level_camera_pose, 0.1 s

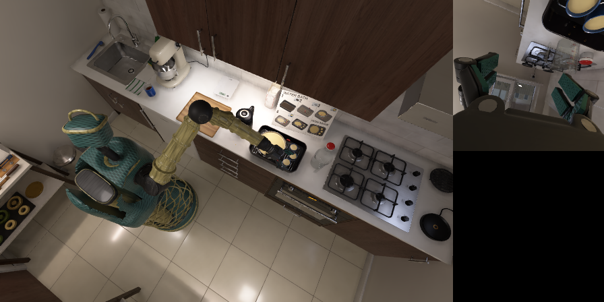R 359 1319 485, 78 49 -38, 45 -1 89, 106. Base. Camera 1544, -3 92 40, 100 3 0
R590830371578549462545499589106 B500500500

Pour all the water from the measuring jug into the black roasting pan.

R580824370577550461546500589112
